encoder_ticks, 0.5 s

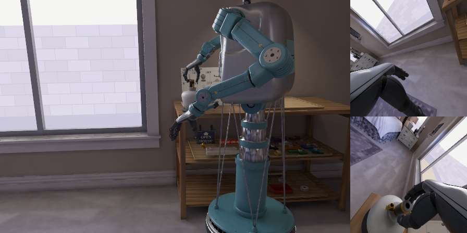R joints 110 53 -125 124 44 -47 71, 461 -190 940, 0 -1 -100, 93 36 -1, 41, tips 15 18 124, 24 74 125, 6 75 125. L joints -56 22 20 125 33 -30 -4, 179 374 747, 0 0 -100, -100 0 0, 96, tips 15 12 123, 21 -106 124, 4 -106 125. Torso joints 324. Base. Camera -387 1330 1097, 53 -82 -22, -84 -54 -2
3302,2650,623,3464,2554,1513,2860,41,15,18,124,24,74,125,6,75,125,1410,2302,2275,3474,2427,1702,1998,96,15,12,123,21,-106,124,4,-106,125,324,0,0,2048

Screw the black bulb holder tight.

3436,2607,441,3346,3042,1838,2149,41,15,18,124,24,75,125,6,75,125,1409,2301,2276,3476,2426,1701,1999,96,15,12,123,21,-106,124,4,-106,125,324,0,0,2048
